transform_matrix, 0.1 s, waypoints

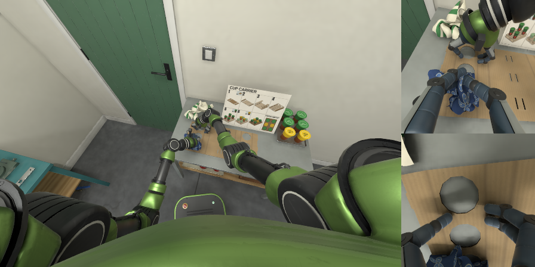R 640 -67 787, 1 1 -100, -34 -94 -1, 52, tips 0 -35 132, 12 34 133, -12 34 133. L 538 -16 887, 67 -29 -68, -32 -94 8, 0, tips 0 -3 143, 12 -11 151, -12 -26 145. Base. Head -6 60. Camera 100 -7 1684, 50 -5 -87, -10 -99 0
right matrix: 0.941 -0.338 0.007 0.640 -0.338 -0.941 0.007 -0.067 0.004 -0.008 -1.000 0.787; gripper: 0.052; thumb: 0.000 -0.035 0.132; index: 0.012 0.034 0.133; middle: -0.012 0.034 0.133
left matrix: 0.668 -0.323 0.670 0.538 -0.167 -0.943 -0.288 -0.016 0.725 0.080 -0.684 0.887; gripper: 0.000; thumb: 0.000 -0.003 0.143; index: 0.012 -0.011 0.151; middle: -0.012 -0.026 0.145
base: 0.000 0.000 0.000
head: -0.104 1.046

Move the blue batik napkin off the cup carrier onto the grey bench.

right matrix: 0.942 -0.337 0.007 0.629 -0.337 -0.942 0.005 -0.071 0.004 -0.007 -1.000 0.807; gripper: 0.083; thumb: 0.000 -0.055 0.148; index: 0.012 0.046 0.145; middle: -0.012 0.046 0.145
left matrix: 0.552 -0.339 0.762 0.538 -0.181 -0.940 -0.288 -0.010 0.814 0.021 -0.580 0.881; thumb: 0.000 -0.024 0.128; index: 0.012 0.021 0.133; middle: -0.012 -0.025 0.145
head: -0.119 1.029
